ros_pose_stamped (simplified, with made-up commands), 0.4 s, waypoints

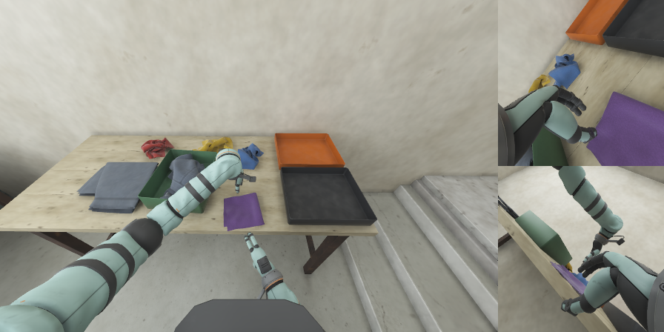R 336 -4 818, 69 32 -65, 59 27 76, 55, tips 12 6 104, 18 73 105, 3 73 105. L 545 41 888, -18 2 -98, -98 12 18, 33, tips 12 -16 104, 18 -62 105, 3 -62 105. Base. Head 0 40. Camera 116 -1 1428, 71 0 -70, 0 -100 0
right_pose: {position: {x: 0.3360, y: -0.0040, z: 0.8183}, orientation: {x: 0.489, y: 0.765, z: 0.353, w: 0.225}}
right_gripper: {position: 0.0550}
right_thumb: {thumb_x: 0.0123, thumb_y: 0.0056, thumb_z: 0.1042}
right_index: {index_x: 0.0178, index_y: 0.0733, index_z: 0.1054}
right_middle: {middle_x: 0.0034, middle_y: 0.0732, middle_z: 0.1054}
left_pose: {position: {x: 0.5452, y: 0.0408, z: 0.8881}, orientation: {x: 0.659, y: -0.747, z: -0.067, w: 0.058}}
left_gripper: {position: 0.0334}
left_thumb: {thumb_x: 0.0124, thumb_y: -0.0159, thumb_z: 0.1044}
left_index: {index_x: 0.0179, index_y: -0.0621, index_z: 0.1051}
left_middle: {middle_x: 0.0034, middle_y: -0.0616, middle_z: 0.1050}
base: {forward: 0.0000, left: 0.0000, turn_left: 0.000}
head: {pan: 0.000, tilt: 0.699}

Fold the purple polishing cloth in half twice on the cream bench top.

right_pose: {position: {x: 0.3508, y: -0.0115, z: 0.8461}, orientation: {x: 0.515, y: 0.778, z: 0.301, w: 0.199}}
right_gripper: {position: 0.0621}
right_thumb: {thumb_x: 0.0124, thumb_y: 0.0018, thumb_z: 0.1041}
right_index: {index_x: 0.0178, index_y: 0.0766, index_z: 0.1053}
right_middle: {middle_x: 0.0034, middle_y: 0.0766, middle_z: 0.1053}
left_pose: {position: {x: 0.5168, y: 0.0623, z: 0.8871}, orientation: {x: 0.596, y: -0.802, z: -0.029, w: 0.028}}
left_gripper: {position: 0.0272}
left_thumb: {thumb_x: 0.0124, thumb_y: -0.0178, thumb_z: 0.1043}
left_index: {index_x: 0.0179, index_y: -0.0591, index_z: 0.1051}
left_middle: {middle_x: 0.0034, middle_y: -0.0599, middle_z: 0.1046}
base: {forward: -0.0002, left: 0.0000, turn_left: 0.000}
